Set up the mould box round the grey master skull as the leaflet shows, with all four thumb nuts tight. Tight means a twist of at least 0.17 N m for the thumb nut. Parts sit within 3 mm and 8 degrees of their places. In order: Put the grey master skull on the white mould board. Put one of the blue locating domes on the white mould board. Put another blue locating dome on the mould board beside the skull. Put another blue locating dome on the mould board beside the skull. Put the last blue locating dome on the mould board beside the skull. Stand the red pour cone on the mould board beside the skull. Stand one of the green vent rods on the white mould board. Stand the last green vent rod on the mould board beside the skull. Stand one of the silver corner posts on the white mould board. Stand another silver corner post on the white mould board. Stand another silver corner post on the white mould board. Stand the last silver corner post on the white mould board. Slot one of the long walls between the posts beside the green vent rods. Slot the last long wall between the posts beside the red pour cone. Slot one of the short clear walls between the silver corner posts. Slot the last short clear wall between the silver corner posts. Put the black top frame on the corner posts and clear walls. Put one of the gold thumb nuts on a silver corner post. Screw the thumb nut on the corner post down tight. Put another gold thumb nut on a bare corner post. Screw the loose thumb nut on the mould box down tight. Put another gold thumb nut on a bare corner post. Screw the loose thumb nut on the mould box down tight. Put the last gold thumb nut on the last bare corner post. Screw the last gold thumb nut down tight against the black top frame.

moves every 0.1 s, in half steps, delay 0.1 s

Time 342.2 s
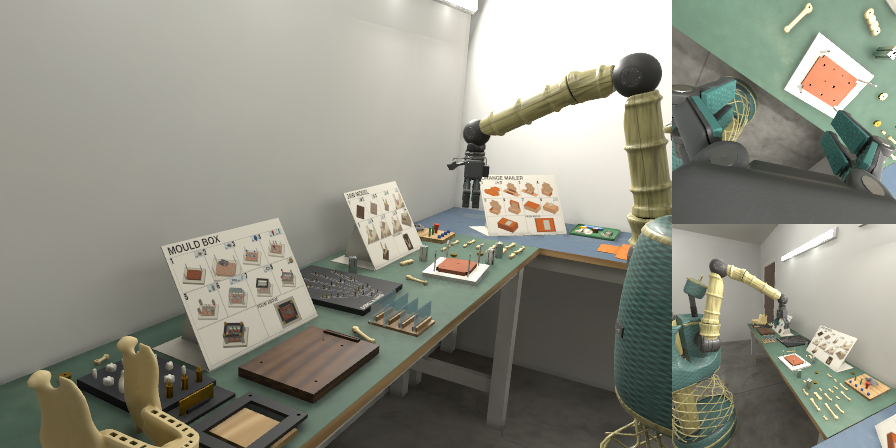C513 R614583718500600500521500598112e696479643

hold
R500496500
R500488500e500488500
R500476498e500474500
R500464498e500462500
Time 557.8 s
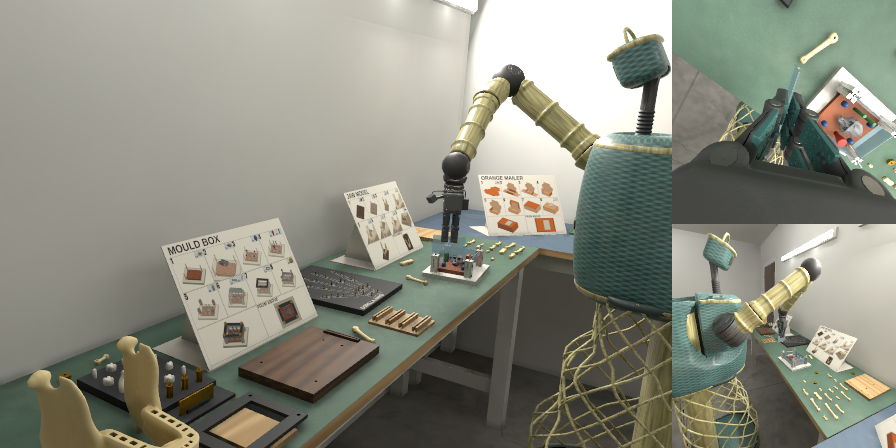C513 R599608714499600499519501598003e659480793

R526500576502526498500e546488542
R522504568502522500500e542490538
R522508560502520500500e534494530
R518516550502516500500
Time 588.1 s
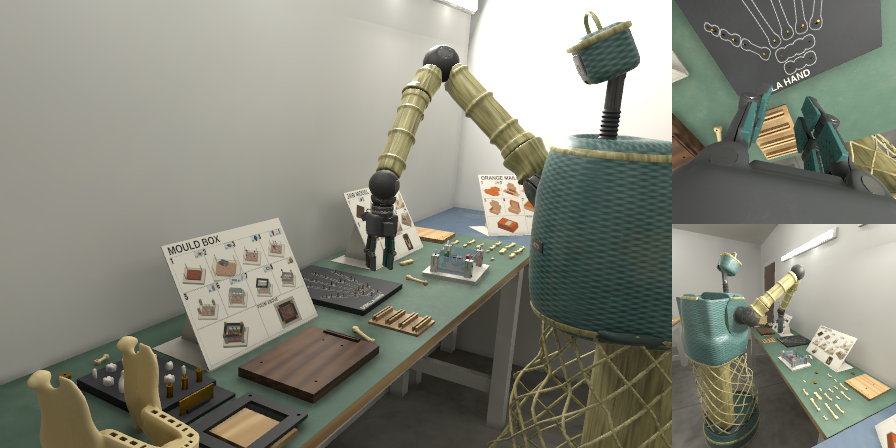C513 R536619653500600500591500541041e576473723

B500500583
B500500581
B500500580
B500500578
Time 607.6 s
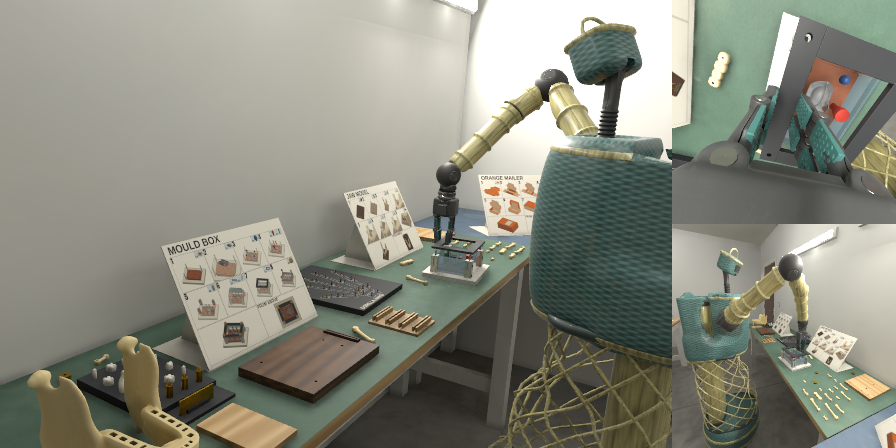C513 R603623762500600500589500455025e690484780

R500500498
R500502498498498498500
R498504498
R498506498
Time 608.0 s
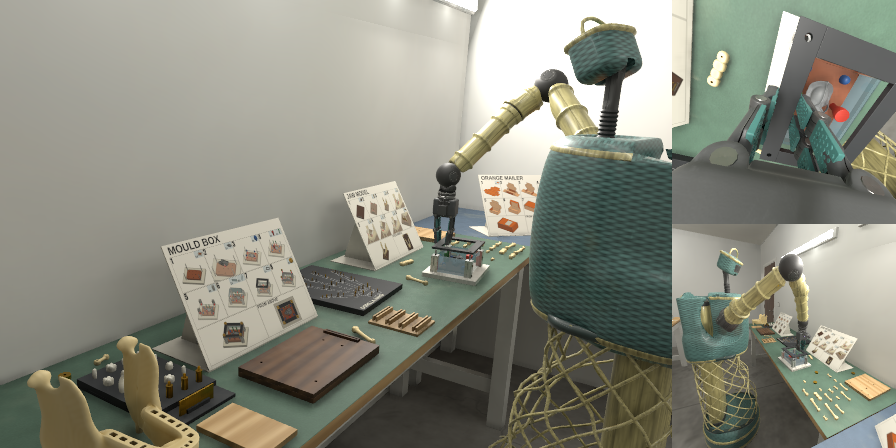C513 R603624762501600500590499456025e689485780

R500506498
R502506498
R500506498
R500508498500500500500
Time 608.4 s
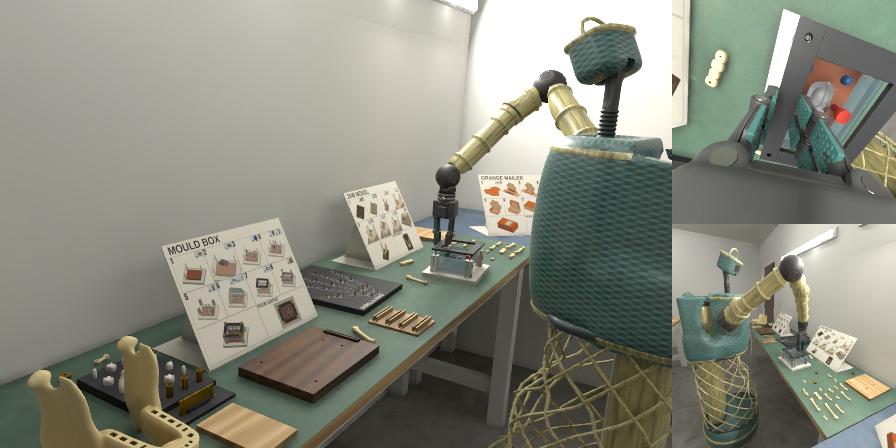C513 R603625761501600500590499456025e688486780

R498506500
hold
R500500498
hold
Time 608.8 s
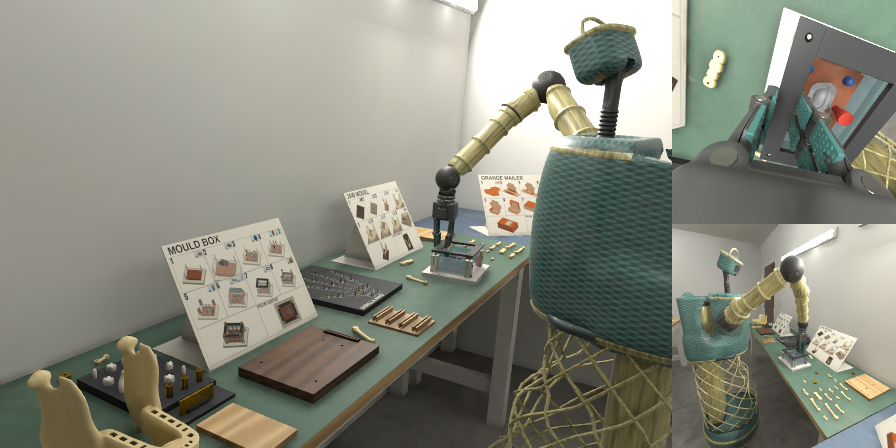C513 R603626762500600500590500456025e687486780

hold
R500506498
R500514498e492510506
R498516498e492510506
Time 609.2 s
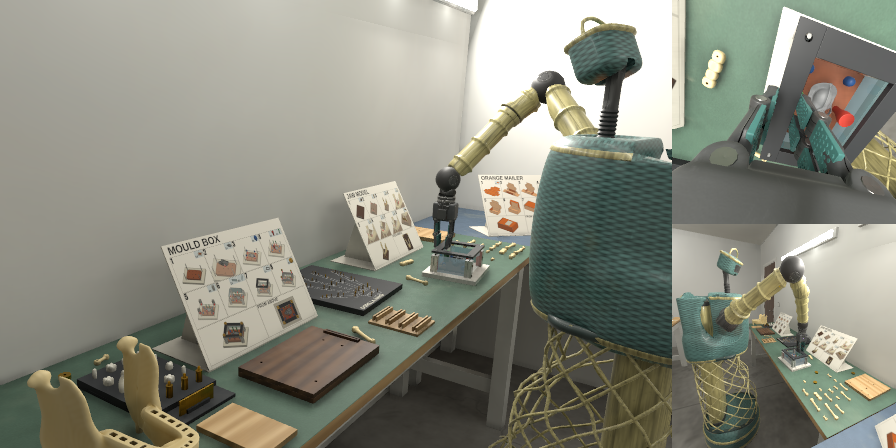C513 R603628761500600500590500456025e687487781

R498514498
hold
hold
R498510498500500500514
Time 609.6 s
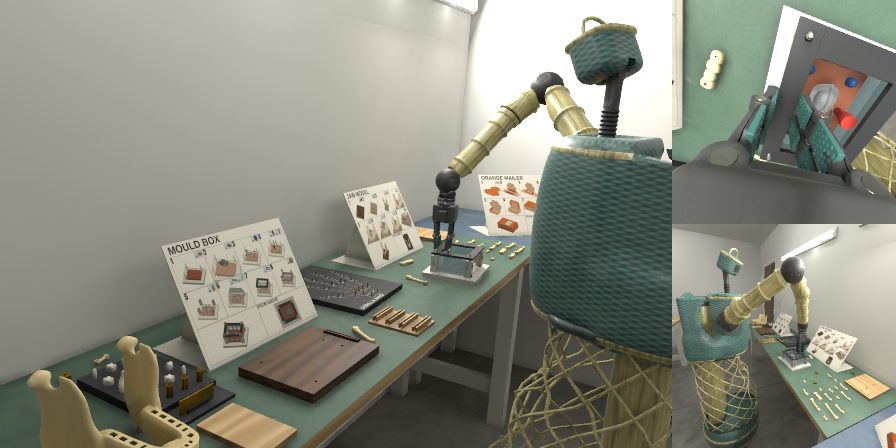C513 R603628761500600500590500456025e686487781

R498508498500500500503
R496504500
R496498502
R498498502
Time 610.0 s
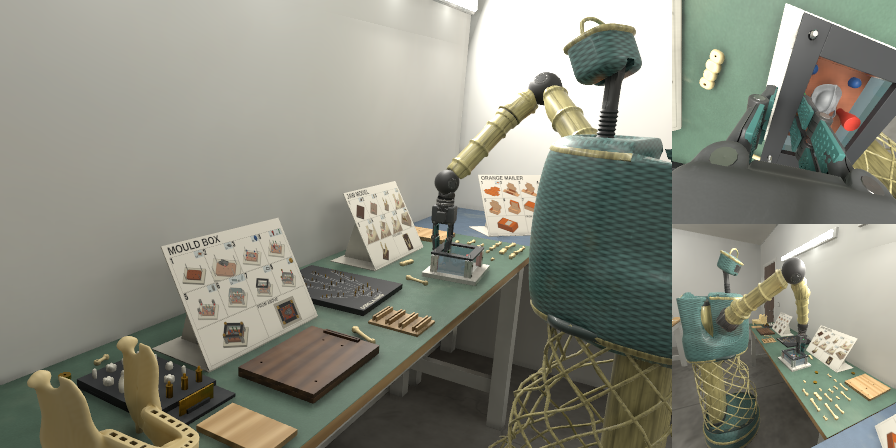C513 R602629761500600500590500456029e685487781

hold
R504498498
R510498494
hold
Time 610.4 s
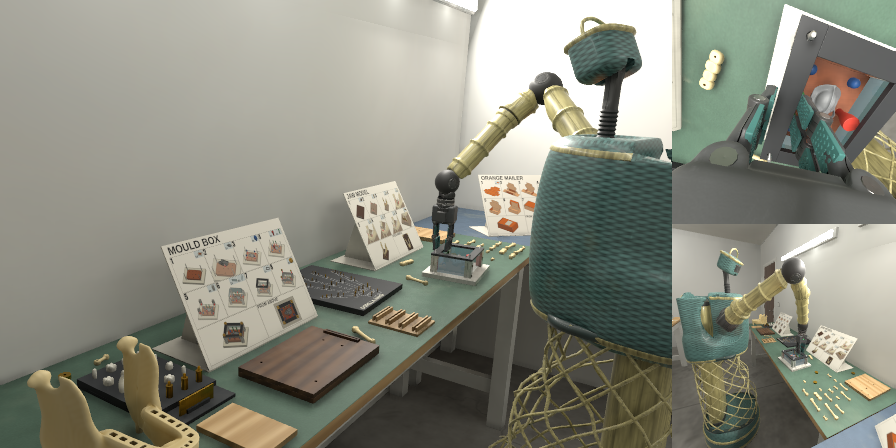C513 R603629761500600500590500456029e686487781

hold
R500500500
R496500502
hold
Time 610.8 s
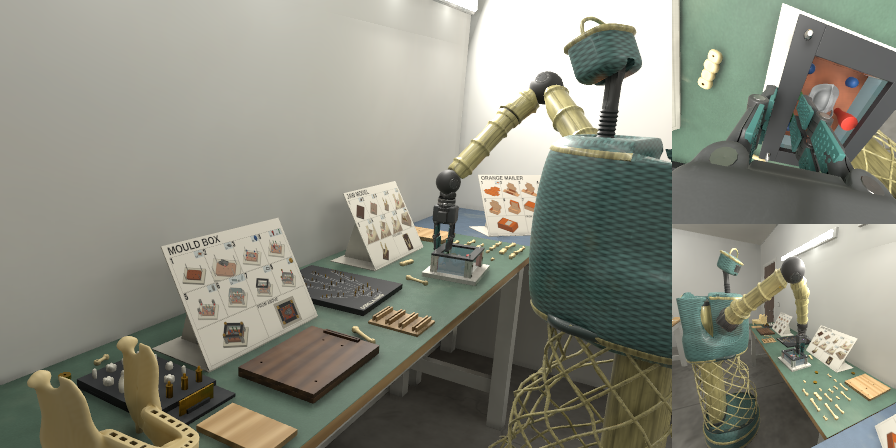C513 R603629761500600500590500456029e686487781

hold
hold
R500498498500500500513
hold
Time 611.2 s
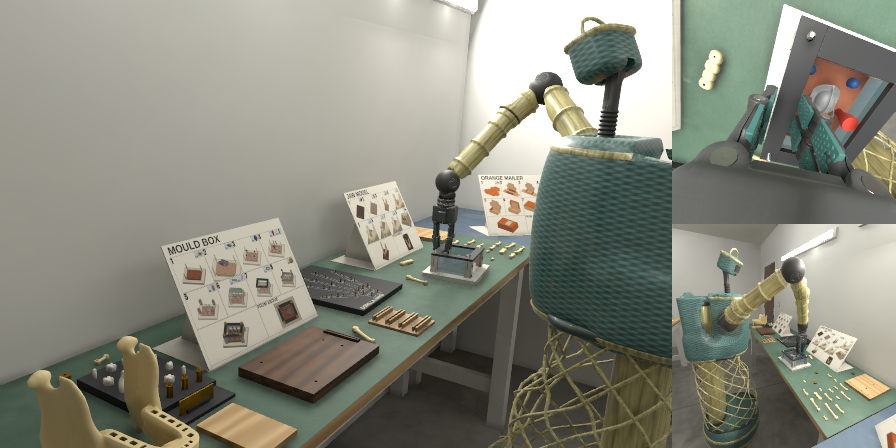C513 R603629761500600500590500456032e685487781

hold
hold
R500490500
R500468500e524492500
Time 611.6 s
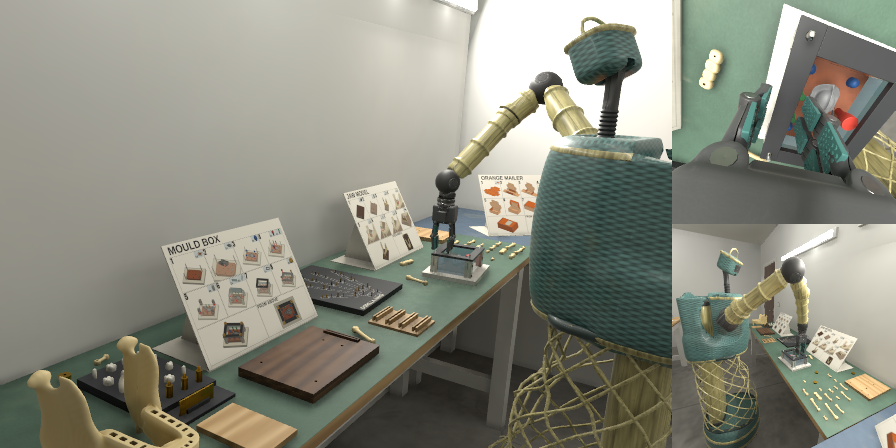C513 R603629761500600500590500456042e685487781

R504458506500496500500
R510462520500490500500
R516474536500478500500
R522480552500464500500e564524524
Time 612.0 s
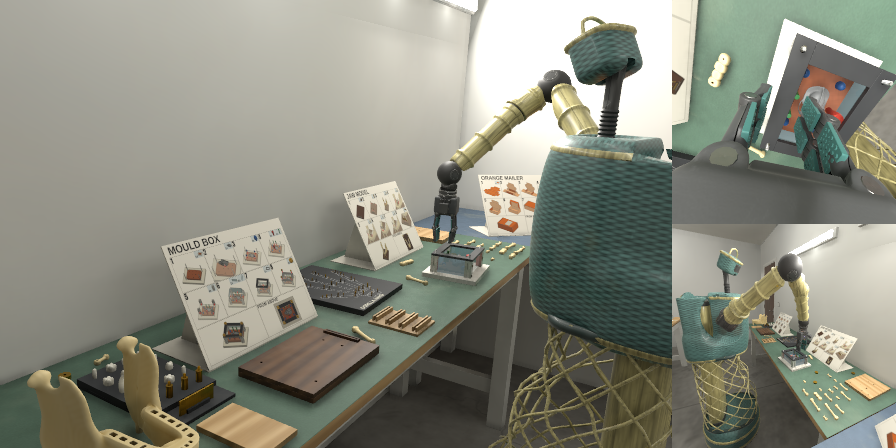C513 R604621764500600500592500461042e692485781

R528488564500452500500e570536530
R532494570500444500500e568542528
R532498570500440498500e566544526
R530498568500438498500e562544524
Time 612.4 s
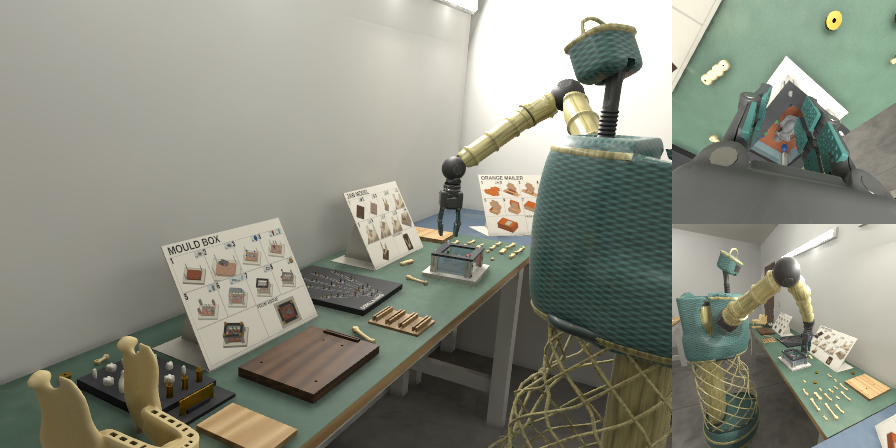C513 R611619778500600499600500499042e707492786

R530500568502436500500e556540520
R530504568502438500500e552538518
R530508564500440500500e546540516
R528512562500446500500e540538512
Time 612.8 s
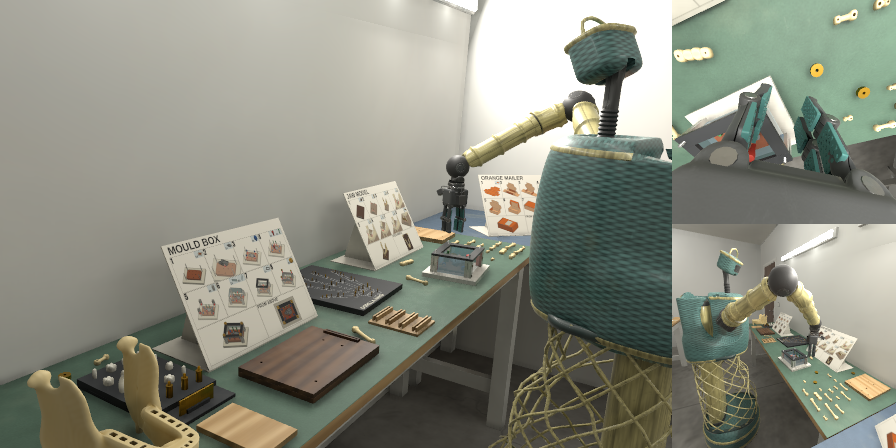C513 R618620793500600499590500544041e721502791

R524516554502454500500e530534510
R520520546502462500500e520530510
R514524534502470500500e512522508
R510524524502480500500e506516506
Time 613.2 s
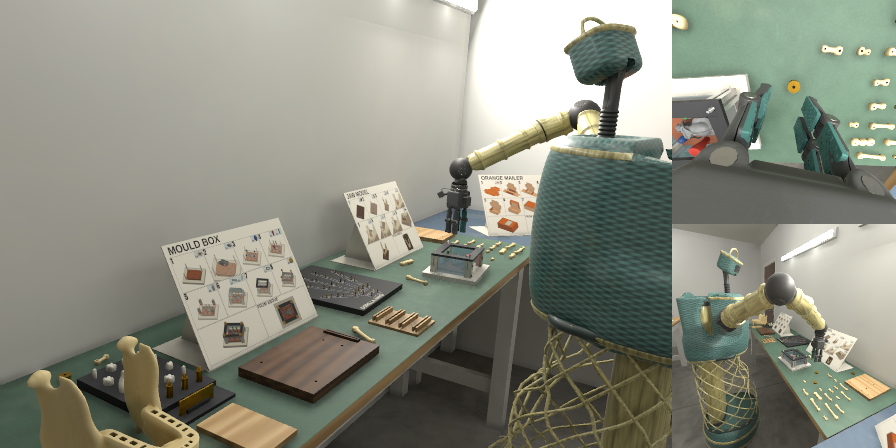C513 R623624805500600499570501571042e728510794

R508530516500490500500e500520508
R506538512500496500500e492518508
R504542508e488516508
R500538502e486516508
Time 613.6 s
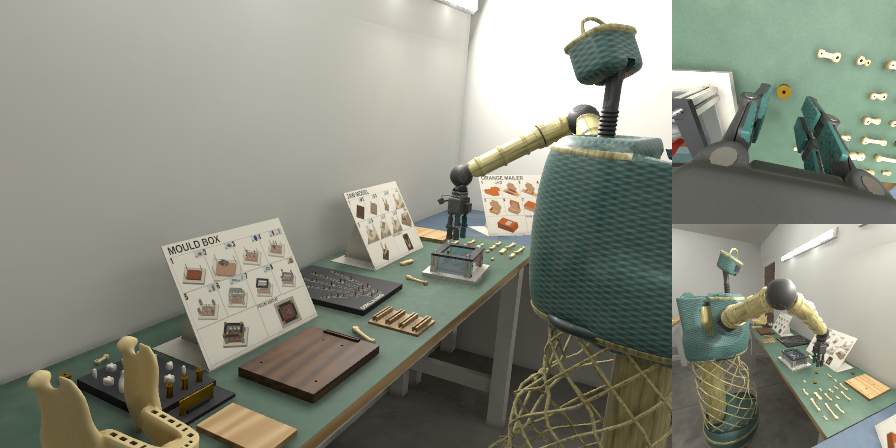C513 R625631809500600499565501576042e728514795

R500530498
R500522498
R500514498
hold
